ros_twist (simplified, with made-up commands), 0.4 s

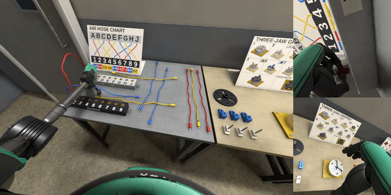R 297 -500 492, 1 0 -100, 86 -51 1, 96, tips 15 -12 123, 21 106 124, 4 106 125, -13 107 122, -28 104 102. L 679 474 57, 38 84 -39, -92 40 -3, 2, tips 17 -36 106, 18 -59 109, 7 -45 62, -10 -43 56, -23 -42 50. Base. Head 5 48. Camera 102 7 551, 62 6 -78, 8 -100 0

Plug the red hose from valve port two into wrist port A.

right_twist: {linear: {x: 0.000, y: 0.000, z: 0.000}, angular: {x: 0.00, y: 0.00, z: 0.00}}
right_gripper: {position: 0.096}
right_thumb: {thumb_x: 0.000, thumb_y: 0.000, thumb_z: 0.000}
right_index: {index_x: 0.000, index_y: 0.000, index_z: 0.000}
right_middle: {middle_x: 0.000, middle_y: 0.000, middle_z: 0.000}
right_ring: {ring_x: 0.000, ring_y: 0.000, ring_z: 0.000}
right_little: {little_x: 0.000, little_y: 0.000, little_z: 0.000}
left_twist: {linear: {x: -0.004, y: 0.001, z: -0.026}, angular: {x: 0.00, y: 0.00, z: 0.00}}
left_gripper: {position: 0.001}
left_thumb: {thumb_x: -0.003, thumb_y: 0.006, thumb_z: 0.005}
left_index: {index_x: -0.005, index_y: -0.009, index_z: 0.011}
left_middle: {middle_x: 0.000, middle_y: 0.000, middle_z: 0.000}
left_ring: {ring_x: 0.000, ring_y: 0.000, ring_z: 0.000}
left_little: {little_x: 0.000, little_y: 0.000, little_z: 0.000}
cmd_vel: {linear: {x: 0.001, y: 0.000}, angular: {z: -0.002}}
head: {pan: 0.00, tilt: 0.00}
